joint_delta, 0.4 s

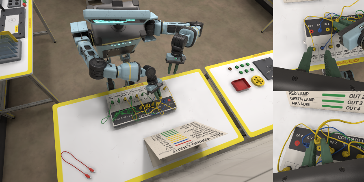R joints 131 -5 -103 82 -116 62 -105, 574 158 162, 60 26 -76, 40 -92 0, 12. L joints 136 65 -81 123 -86 87 -140, 474 266 282, 40 -15 -90, -34 -94 0, 28. Torso joints 384. Base. Camera 912 -181 1056, -42 20 -88, 31 95 7

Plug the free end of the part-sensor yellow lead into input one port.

R482477474485479479521488 L498500499500499498500500 T501
